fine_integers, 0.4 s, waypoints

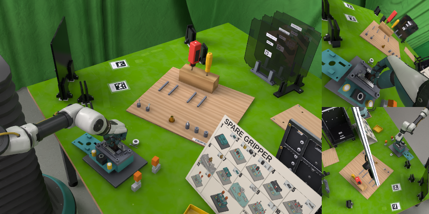R 354 -416 118, 0 0 -100, 97 26 0, 4, tips 15 38 124, 24 57 126, 6 57 124, -10 43 56, -22 42 51. Base. Camera -92 -1220 1088, 48 58 -66, 78 -62 3
35371,-41640,11768,19157,24869,-40,359,1453,3844,12414,2378,5687,12563,598,5720,12441,-1049,4321,5561,-2201,4192,5093,0,0,0

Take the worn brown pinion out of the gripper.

35396,-41735,16028,19152,24869,-49,0,1748,5408,11828,2151,4674,12170,574,5140,12161,-1022,4291,5559,-2137,4118,5122,8,-10,-3
